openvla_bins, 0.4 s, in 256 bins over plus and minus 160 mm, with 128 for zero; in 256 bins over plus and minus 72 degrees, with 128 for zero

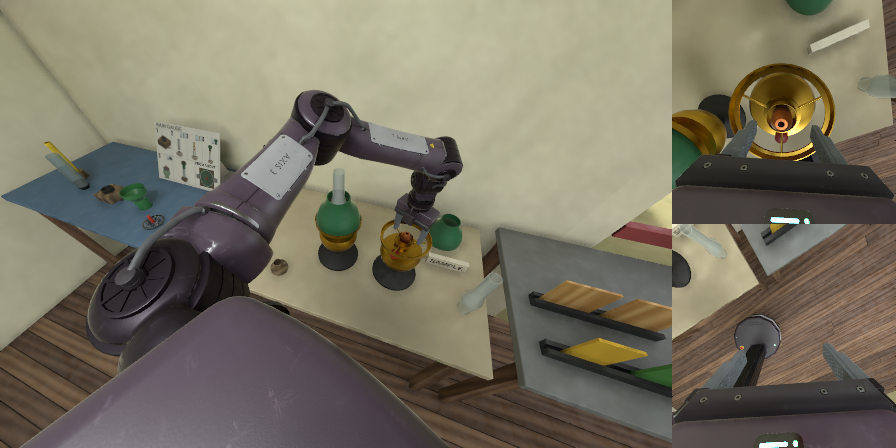R 446 254 145, 0 67 74, 72 51 -46, 110. L 229 28 712, 0 67 75, 69 54 -48, 77. Base. Head 44 48. Camera 797, 0 -67 -74

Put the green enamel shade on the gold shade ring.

128 128 128 128 128 128 255 121 121 90 128 145 146 240 128 128 128 128 128
